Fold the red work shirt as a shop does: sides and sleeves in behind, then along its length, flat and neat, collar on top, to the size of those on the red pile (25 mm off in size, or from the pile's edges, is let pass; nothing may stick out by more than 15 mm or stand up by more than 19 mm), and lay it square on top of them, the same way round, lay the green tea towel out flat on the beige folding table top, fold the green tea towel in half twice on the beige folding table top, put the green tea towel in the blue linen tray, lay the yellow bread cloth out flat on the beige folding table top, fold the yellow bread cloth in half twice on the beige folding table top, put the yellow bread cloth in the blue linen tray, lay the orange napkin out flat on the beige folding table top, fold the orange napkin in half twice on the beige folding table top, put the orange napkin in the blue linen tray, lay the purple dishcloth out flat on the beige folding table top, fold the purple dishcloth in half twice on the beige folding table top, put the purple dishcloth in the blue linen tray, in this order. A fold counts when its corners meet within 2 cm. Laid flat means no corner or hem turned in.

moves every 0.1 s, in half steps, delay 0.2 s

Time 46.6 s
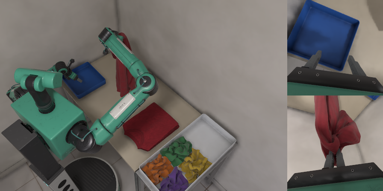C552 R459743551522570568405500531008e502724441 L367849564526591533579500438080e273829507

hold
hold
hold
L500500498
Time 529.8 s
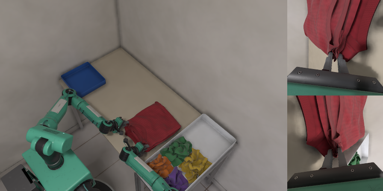C552 R504870430560561551547421539016e532826333 L468870477560561551453579460016e363832508

R482500486 L484498486
R482500484 L482500484
R481498482 L482500484
R479498483 L480498485
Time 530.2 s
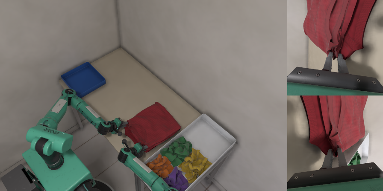C552 R501870427561561551547421539015e532827333 L465870474561561551453579460016e362832508

R479498483e499498506 L481498482
R479500483 L481498482
R479498483e501492508 L480496485
R479496483 L479494483
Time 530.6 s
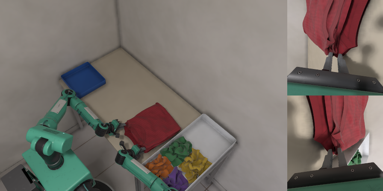C552 R497870424560561551547421539015e532827334 L461870471560561551453579460016e362833507

R480490485 L479492483
R482490484498500502500 L480490485498500502500
R484484486491500509500 L482484486493500509500
R488478485484502516500 L482476488486500516500
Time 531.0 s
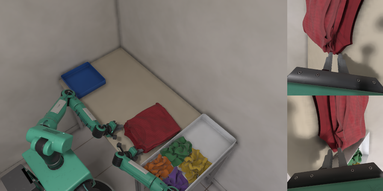C552 R493869421560561551547421540016e532827335 L458869468560562551453579460016e361834507

R490472487481502523500e508466497 L485470490481500523500
R490468487479500525500 L485468494479500525500
R490464489477500527500 L485464496477500527500
R490462489477500525500 L483464496477500527500
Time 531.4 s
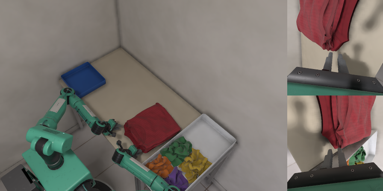C552 R491865418552574543557432547016e533823335 L454864466552574543444568453016e361830509

R491464491481500523500 L485466494481500523500e509464507
R491472491485500520500 L487472494484500518500
R495480493490500514500 L491478493488500514500
R495488495493500509500 L495488497493500509500
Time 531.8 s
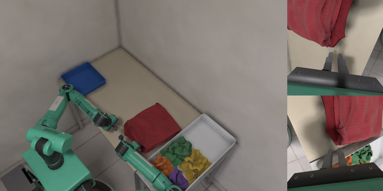C552 R489858416538587531567451556016e534816334 L451857465538587532433549444016e363823510

R497494496 L498494498497500505500
hold
hold
R498498498
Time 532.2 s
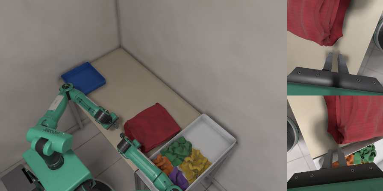C552 R489855416532591527570457558016e534814334 L451855465532591527431542442016e364820510

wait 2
R503498504498500500505 L505498503500500502505
R507500507496500503506 L511500509498500502506
R514500516495500507500 L523502517495500505500
R521502523493500509507 L534502524491500509507
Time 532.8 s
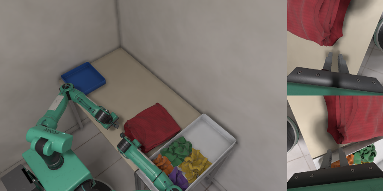C552 R489855416532591527570458558022e534814334 L451855465532591527430542442022e364820510

R526504531489500512500 L542502529490500514500
R529506532488500514503 L546506530490500514503
R528510530491500511500 L542510529491500511500
R524514525495500509500 L538512525493500507500
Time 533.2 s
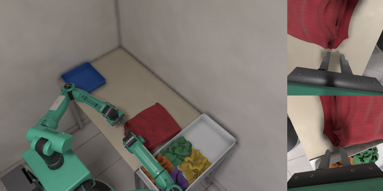C552 R494856422525595520572468561032e534814335 L459856471524595521427532439032e368820510

R519518520497500505500 L529516520
R517522518 L523520517
R514522514 L516522514500500500500
R511520509 L512520511
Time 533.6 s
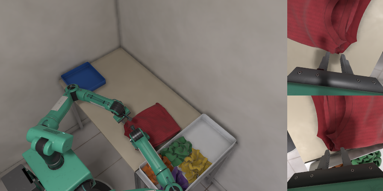C552 R499860427520597516574474562032e534815337 L467860476520597517426526438032e373820508

R507512505 L509514507
R502506502 L505508503
R500502500
hold
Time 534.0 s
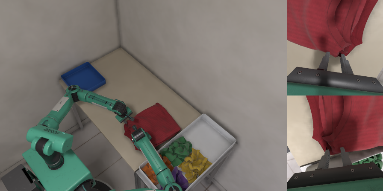C552 R502864429520597516574474562032e534817338 L469864478520597517426526438032e375822508

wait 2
R498500500 L498500498
R498504500 L498504498
R498510498 L498510498
R498514498 L498514498
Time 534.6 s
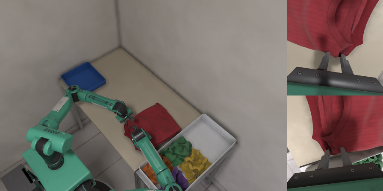C552 R502864429520597517574474562032e533818338 L469864478520597517426526438032e375823508

R498516498 L498516498
R498518498 L498516498
R498518498 L498516498
R498516498 L498516498
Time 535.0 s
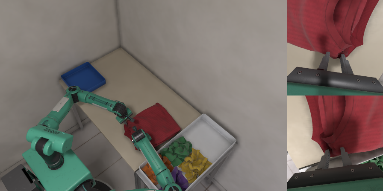C552 R502868429520597517574474562032e533820338 L469868478520597517426526438032e374825507

R498510498 L498510498
R498506498 L498506498
hold
hold
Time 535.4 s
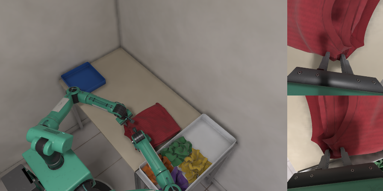C552 R502871429520597516574474562032e533821337 L469871478520597517426526438032e374826507

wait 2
R497502496500500500493 L498500498500500500493
R495502495500500500490 L495502497500500500490
R495502495500500500493 L494502497500500500490
R495502495500500500490 L495500497500500500490
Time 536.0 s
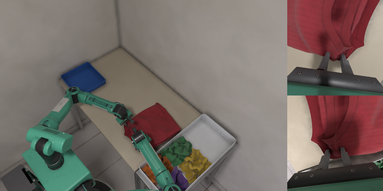C552 R502871429520597517574474562026e533821337 L469871478520597517426526438032e374826507

R495502495 L495500497
R495500495500500500496 L495500495500500500496
R493500495 L493500495
R493502495 L494502497500500500495
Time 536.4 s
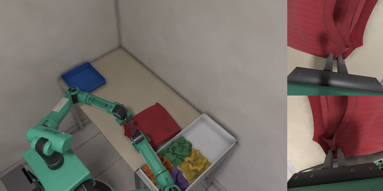C552 R501871428520596517574474562008e533821337 L468871477520597516426526438007e373826507

R493502495 L494502497
R493502495e500496500 L493504495
R495502495 L495504495
hold
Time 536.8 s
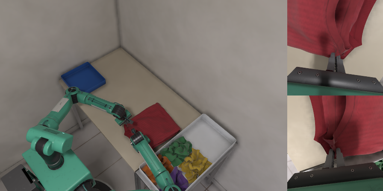C552 R500871428520596517574473562008e533821337 L467871477521596517426526438003e372826507

hold
hold
hold
hold
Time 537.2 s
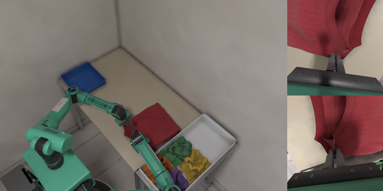C552 R500871427520596517574473562008e533821337 L467871477520596517426526438003e372826507

R498500498500500500500 L497500496500500500500
R498496498502500498500 L497496496502500498500
R497490496503500495500 L495490497505500495500
R497484496507500491500 L495484497507500493500
R497478496509500489495 L497478496509500491500
R495476497509500489500 L497476496509500489500
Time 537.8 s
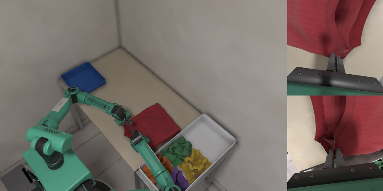C552 R499871427522596518573471561007e533820336 L467870476522596518427529438003e372826508

R495478497509500491500 L497478496509500489500
R498480498507500491500 L498480498509500489500
R500484498505500493500 L498484498507500493500
R498490498503500495500 L498490498503500495500
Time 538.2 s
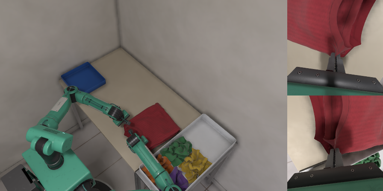C552 R499866427529593524571462560003e534819336 L467866476529593524429538440003e370825508

R498494498 L498496498502500498500
hold
hold
hold
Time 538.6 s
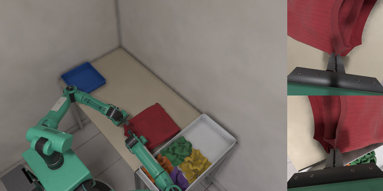C552 R499864427532591527570458558003e534818335 L467864476533591527431542442003e369824508

R498498498502500498500 L498498498502500498500
R495498497503500495500 L495498497
R493500495505500495500 L493500495505500495500
R491500491507500493500 L491500493507500491500
R488500489509500489500 L489502491509500489500
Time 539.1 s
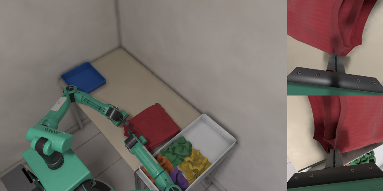C552 R499864426534590528569456558003e534818335 L466864476534590528431544442003e369824509

R486502490510500486500 L486502490510500486500
R486504490510500486500 L486502490512500486500e488504502
R486506488512500486500 L489504491512500486500
R486506490512500486500 L489506493511500488500
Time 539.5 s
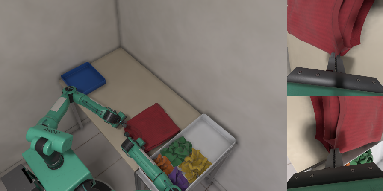C552 R497865425540586533566448555003e534819335 L464865474540586533435552445003e366826509

R488508489510500486500 L489508491511500488500
R491506491509500489500 L489508491509500489500
R491506493507500491500 L491506493507500491500
R493504495505500495500 L493504495505500493500
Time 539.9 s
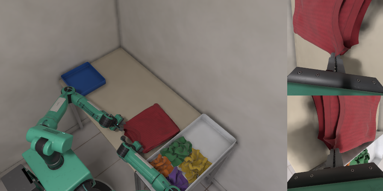C552 R494866423548578540560438550003e533822335 L462866473547579540440562449003e364828509

R495504495503500495500 L495504497505500495500
hold
hold
hold
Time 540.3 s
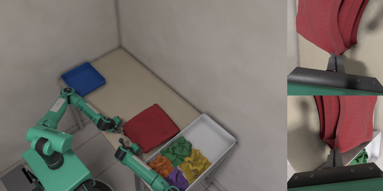C552 R493868422551574543557433548003e533824335 L461868472551574543443567452003e362830509

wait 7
R500498498500500500515 L498498500500500500514
R500498498500500500511 L498498500500500500511
hold
hold
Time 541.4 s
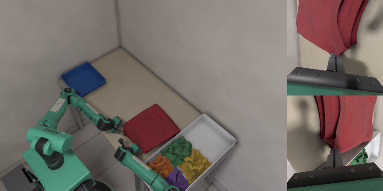C552 R493868422551574543557433548005e533824335 L461868472551574543443567452006e362830508

L500498498
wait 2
L498498498
R496498499
R494500497 L495500497
R491500493 L491500493
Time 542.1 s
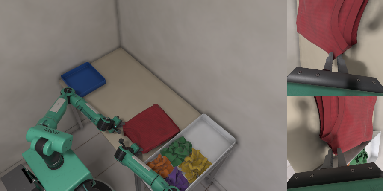C552 R493868422551574543557433548014e533824335 L461868472551574543443567452014e362830508

R491500491 L488500489
R486500490 L486500488
R484500488 L486500488
R484500486e501498504 L484500488
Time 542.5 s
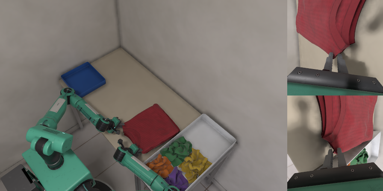C552 R492868421552574543557433548014e532825335 L459868471552574543443567452014e362830508

R486500486 L484498486
R484498486 L484496484
R484494486 L482494484
R486490486 L480490489
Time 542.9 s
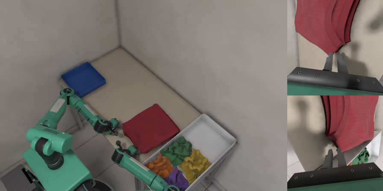C552 R489868418552574543557433548014e532825336 L456868468551574543443567452014e361831508

R490484485498500502506 L479484493498500502505
R494476487491500511500 L479476495491500509500
R496470488483500521506 L480472499484500518500
R503466490477500525500 L478466505481500523500
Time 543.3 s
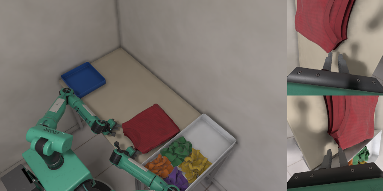C552 R486866415550575542558434549020e532825336 L452866466551575542442566452019e360830509

R509462489475500528505 L475464511481500523500
R520460487479500525500 L474464518483500523500
R533462487481500523503 L471468524485500520505e475464509
R546466486486500518500 L470474534486500516500
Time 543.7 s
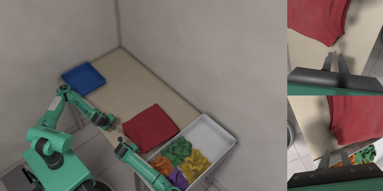C552 R489858413533590528569457558031e534817331 L447858469536588530432547443019e357822511

R559468486490500514503 L467480543489500512507
R569472487491500511500 L466486549491498511500
R575474488491500511500 L467490553491498511500
R571476488491500509500 L471492550491500509500
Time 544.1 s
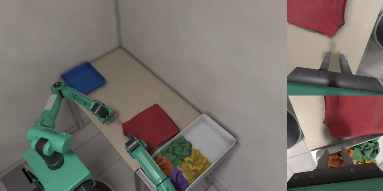C552 R499852411524595520573469561037e535813324 L441854476528593523428536440027e350818512

R561478490493500507503 L474494544493500509503
R543484492495500505500 L480496531495500507500
R525490493496502503500 L488496518
R512496496e500492500 L493498507
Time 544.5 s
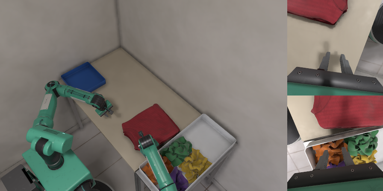C552 R513847409517598514574478563040e535810314 L435853487521596517426527438030e339816512

R502498498500500500500
hold
hold
hold
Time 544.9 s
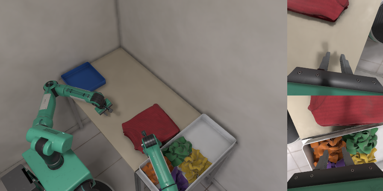C552 R515847408516598513575479563040e535809314 L435853488520596517426527438030e338815512

hold
hold
hold
R498500500
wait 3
B503500499
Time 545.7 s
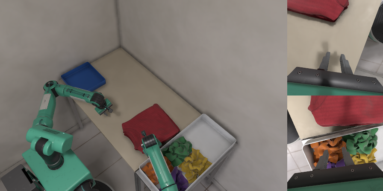C552 R515847408516598513575479563040e535809314 L435853488520596517426527438030e338815512

B513499496
B527499492
L505502503498500502500 B539498488
B546498485
B548498485
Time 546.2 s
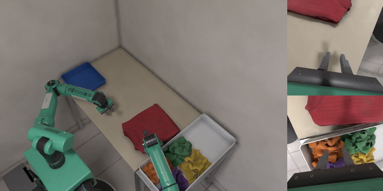C552 R519846410517598514575479562040e539809316 L439852490521596517426527439030e344815516

B545498486
B535498489
B522499493
hold
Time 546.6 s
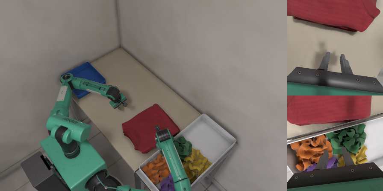C552 R537847417517598512578479559040e551809322 L461853501520597515423525442030e365815530

hold
hold
hold
hold
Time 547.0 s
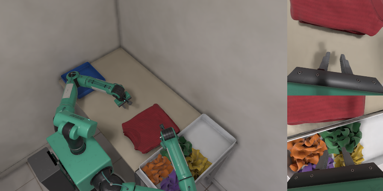C552 R541847419517598512579479558040e555809323 L466853503521597515422526443030e372815534

R503500508 L510500501498500502500
R502498512498498502500 L518496500498498502505
R505498525497498505500 L537496503497498505500
R510498541495498507500 L555496507493498509500
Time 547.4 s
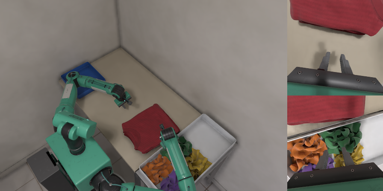C552 R541847420517598512579479558040e555809325 L468853503520597514422525443030e374815534

R514498555491496509500 L576496508490496514500
R516500560491496511500 L584496509490496514500
R517500564491496511500 L588496506490496514500
R515500563491496511500 L586496506489496512504
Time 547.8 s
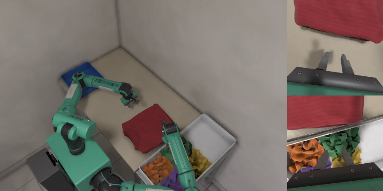C552 R543847427512599508578486560040e556809333 L478852505514599510422517440035e386815533

R515502563491496511500 L584496507490496514500
R514506561491496511500 L580500507490496514500
R514512559491496511500 L577504506490496514500
R512518557489498512500 L575508506490498514500
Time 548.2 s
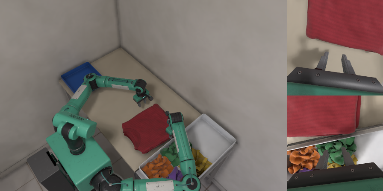C552 R547848443501600501577498563040e555809353 L499852507502600501423502437039e411814527

R512524555490500514500 L568512507489500512500
R509526553490500514500 L562516508489500512500
R506528546488500514500 L556518509490500514500
R503530538489500512500 L549520505489500512500
